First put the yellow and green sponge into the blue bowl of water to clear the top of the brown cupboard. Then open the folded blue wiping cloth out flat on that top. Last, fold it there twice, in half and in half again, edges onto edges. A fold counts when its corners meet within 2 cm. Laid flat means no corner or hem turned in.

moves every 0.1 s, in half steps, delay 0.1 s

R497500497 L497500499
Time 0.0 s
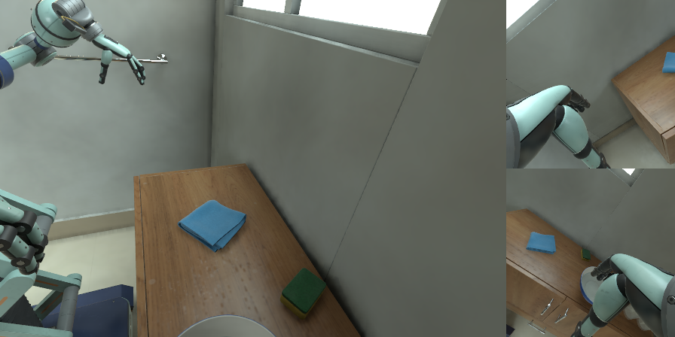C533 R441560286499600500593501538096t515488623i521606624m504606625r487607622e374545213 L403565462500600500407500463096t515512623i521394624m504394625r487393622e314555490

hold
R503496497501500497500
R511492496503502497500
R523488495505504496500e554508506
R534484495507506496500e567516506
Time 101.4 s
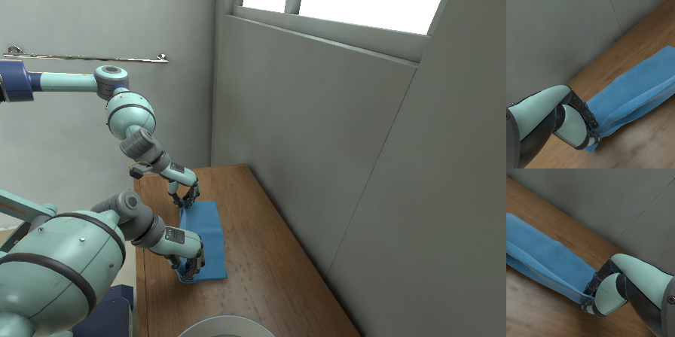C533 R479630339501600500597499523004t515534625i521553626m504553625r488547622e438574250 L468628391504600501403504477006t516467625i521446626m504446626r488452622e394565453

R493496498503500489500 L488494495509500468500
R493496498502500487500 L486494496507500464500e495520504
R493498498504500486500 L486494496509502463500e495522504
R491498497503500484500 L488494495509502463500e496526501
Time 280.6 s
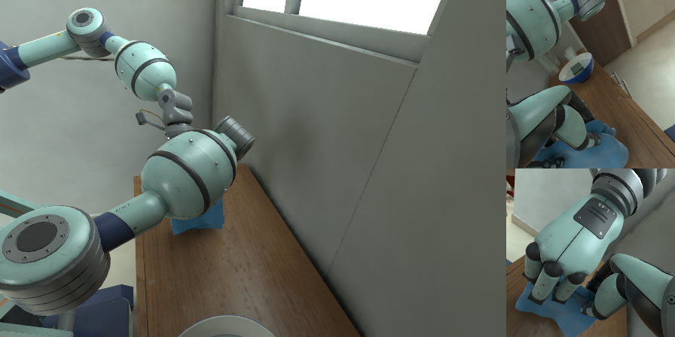C533 R487605381500600500462500592011t515530625i522556627m504555626r487548622e453565292 L470603370500600500462500593012t514470626i522443626m504442625r487448622e396528435

hold
hold
hold
hold
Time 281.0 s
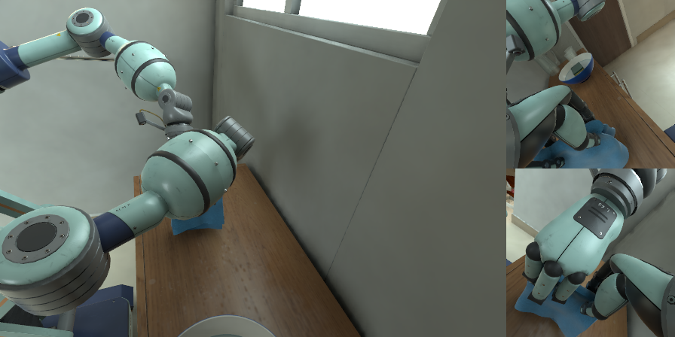C533 R487605381500600500462500592011t515530625i522556627m504555626r487548622e453565292 L470603370500600500462500593012t514470626i522443626m504442625r487448622e396528435

hold
hold
hold
hold
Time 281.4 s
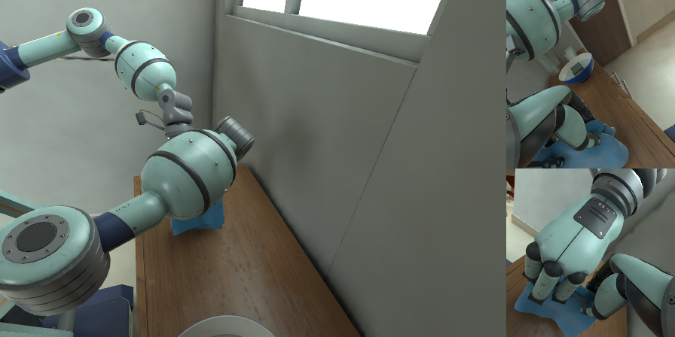C533 R487605381500600500462500592011t515530625i522556627m504555626r487548622e453565292 L470603370500600500462500593012t514470626i522443626m504442625r487448622e396528435

hold
hold
hold
hold
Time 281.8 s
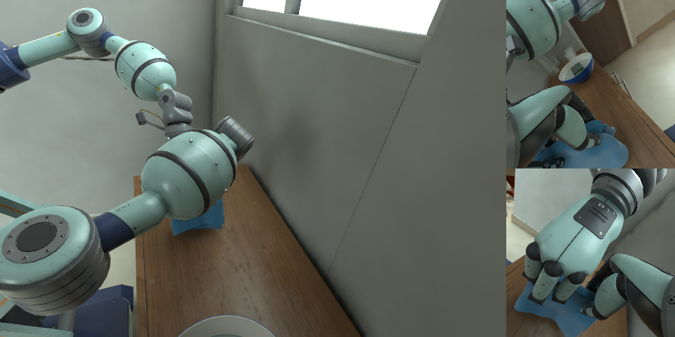C533 R487605381500600500462500592011t515530625i522556627m504555626r487548622e453565292 L470603370500600500462500593012t514470626i522443626m504442625r487448622e396528435

hold
hold
hold
hold
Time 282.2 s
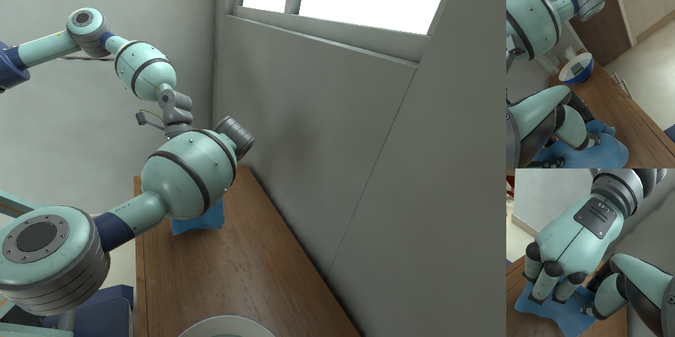C533 R487605381500600500462500592011t515530625i522556627m504555626r487548622e453565292 L470603370500600500462500593012t514470626i522443626m504442625r487448622e396528435

hold
hold
hold
hold
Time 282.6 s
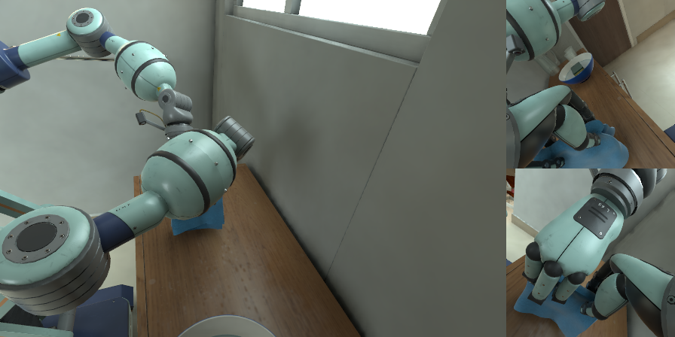C533 R487605381500600500462500592011t515530625i522556627m504555626r487548622e453565292 L470603370500600500462500593012t514470626i522443626m504442625r487448622e396528435

R497498497486500496500 L497498497487500494500
R496498495474500490500 L498498494473500488500
R498496492468500485500 L498498492466500486500
R500496487466500486500 L500496487466500486500
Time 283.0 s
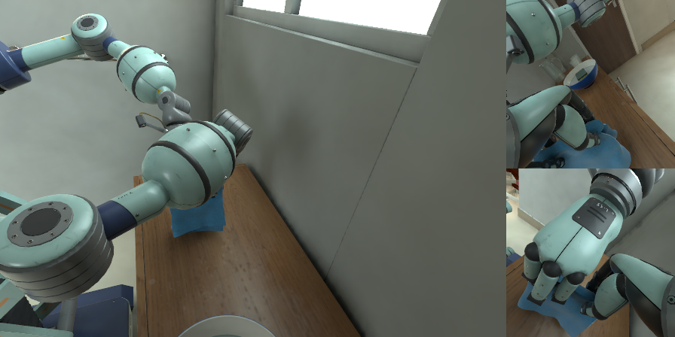C533 R487605379505599488462513592011t515530625i521555626m504555626r487548622e453563295 L470603369505599488463513592012t514470625i522442626m504442626r487448622e395531440

R505496482466500486500 L503496482467500488500
R504498480466500486500 L502498480467500488500
R502500487466502486500e494476561 L502498487466500486500
R498500494469500487500 L498498494469500487500
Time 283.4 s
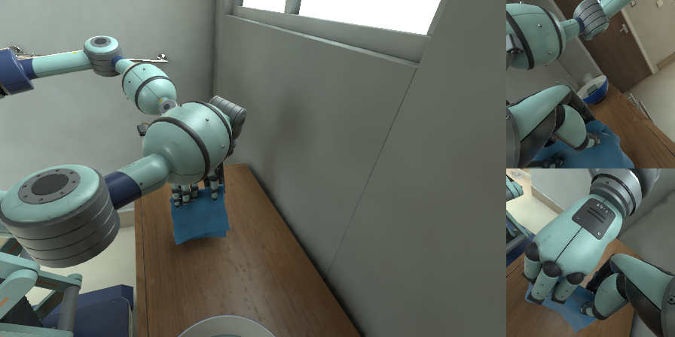C533 R489604375514592464465539585010t515530625i521555626m504555626r487548622e453557301 L472602365514592464465538586012t514469625i522442626m504442626r487448622e394545451

R497498497480500492500 L496500499480498492500
L497498497
hold
hold
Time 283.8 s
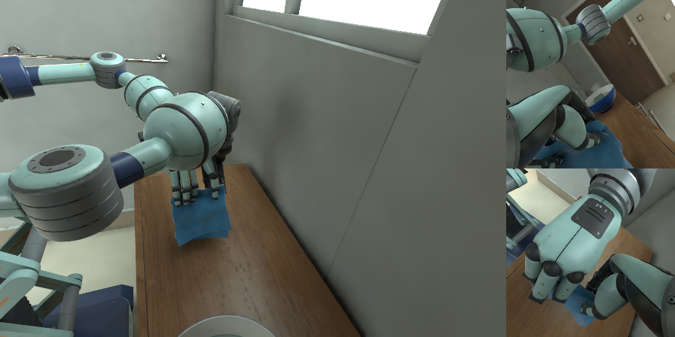C533 R489604374519587454467550580010t515530625i521555626m504555625r487548622e452553306 L472602364519587454467550580012t514469625i522442626m504442626r487448622e392556456

hold
hold
R496498501 L496498501
R496498499 L494498500
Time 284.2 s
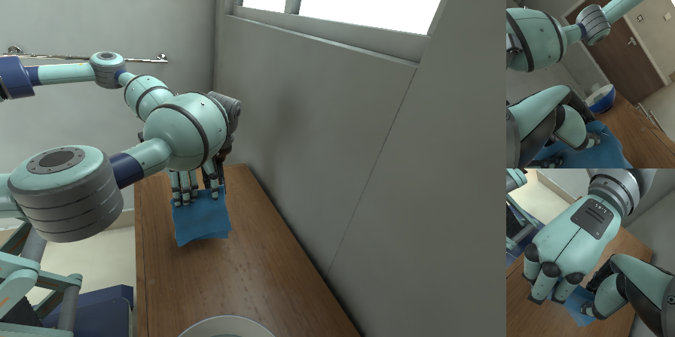C533 R489604374519587454467550580010t515530625i521555626m504555625r487548622e452553306 L472602364519587454467550580012t514469625i522442626m504442626r487448622e393556456

hold
L496498499
hold
hold
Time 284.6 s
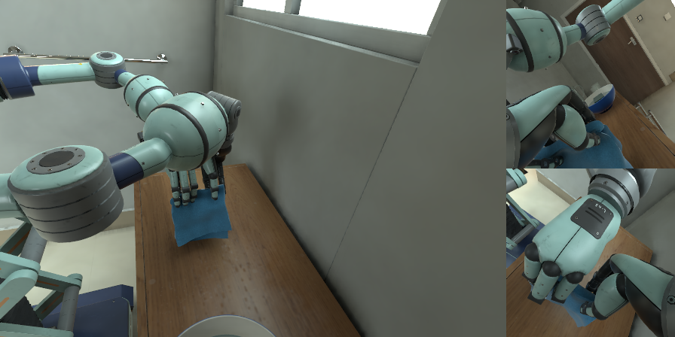C533 R489604375519587454467550580010t515530625i521555626m504555625r487548622e452553306 L472602364519587454467550580012t514469625i522442626m504442626r487448622e392556456

hold
R496498499
hold
hold
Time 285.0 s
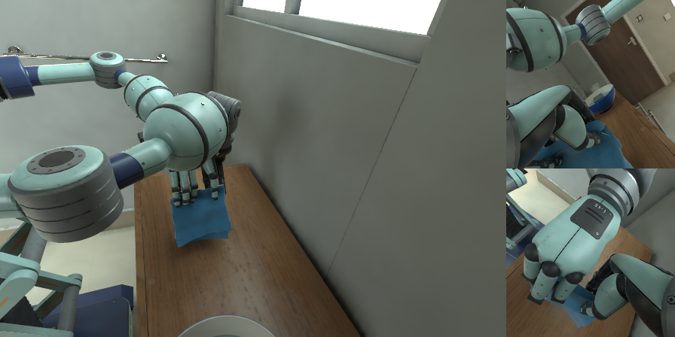C533 R489604375519587454467550580010t515530625i521555626m504555625r487548622e452553306 L472602364519587454467550580012t514469625i522442626m504442626r487448622e392556456

hold
hold
hold
hold
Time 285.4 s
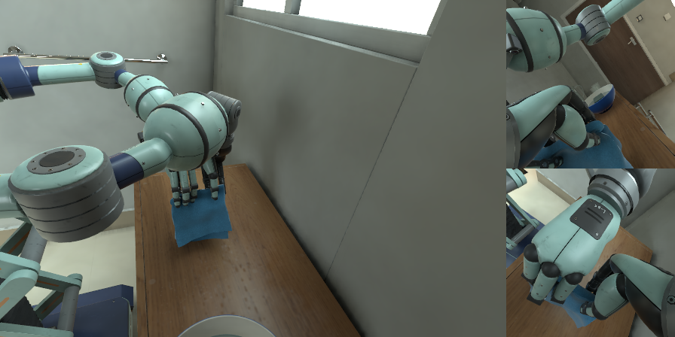C533 R489604375519587454467550580010t515530625i521555626m504555625r487548622e452553306 L472602364519587454467550580012t514469625i522442626m504442626r487448622e392556456

hold
hold
hold
hold
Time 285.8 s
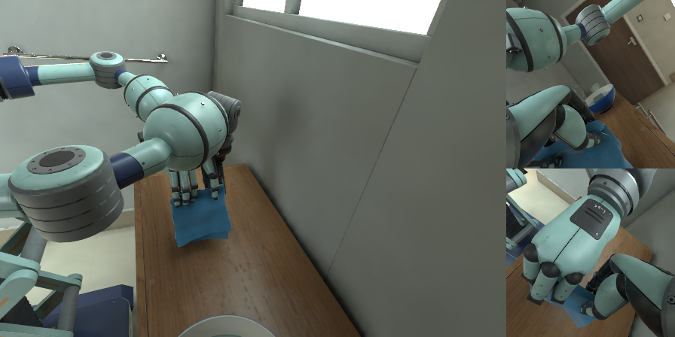C533 R489604375519587454467550580010t515530625i521555626m504555625r487548622e452553306 L472602364519587454467550580012t514469625i522442626m504442626r487448622e392556456

hold
hold
hold
hold
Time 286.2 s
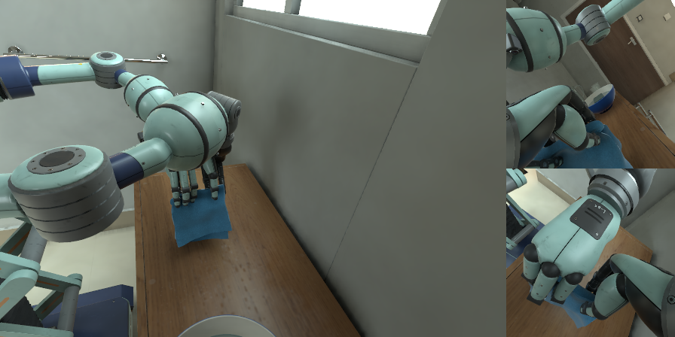C533 R489604375519587454467550580010t515530625i521555626m504555625r487548622e452553306 L472602364519587454467550580012t514469625i522442626m504442626r487448622e392556456

hold
hold
hold
hold
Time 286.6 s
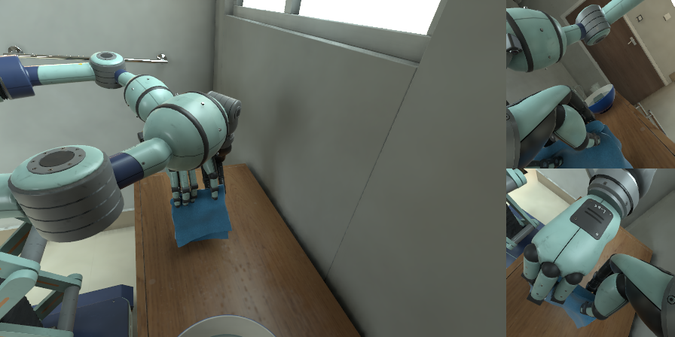C533 R489604375519587454467550580010t515530625i521555626m504555625r487548622e452553306 L472602364519587454467550580012t514469625i522442626m504442626r487448622e392556456

hold
hold
hold
hold
